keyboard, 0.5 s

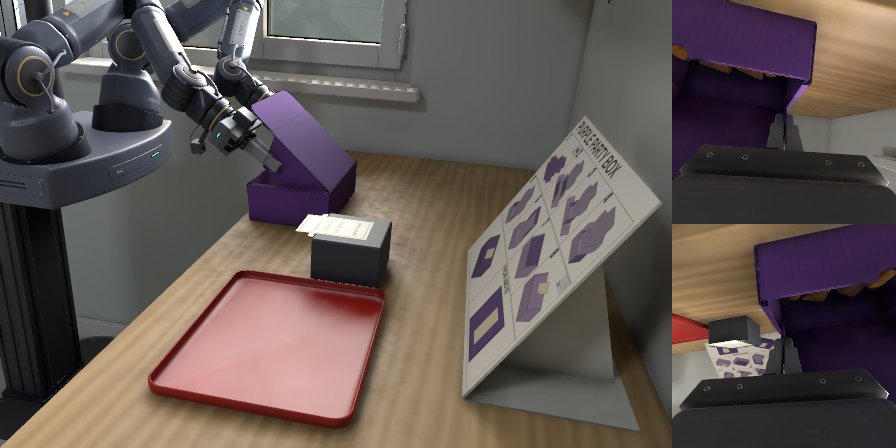R -102 318 1067, 80 57 -20, 29 -6 96, 2. L -47 321 1278, 81 55 -19, 18 7 98, 2. Base. Camera 437, 2 38 93, 100 -5 0

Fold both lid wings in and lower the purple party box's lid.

R> a1 s2 k1 q1 z22 L> a1 f1 s1 l1
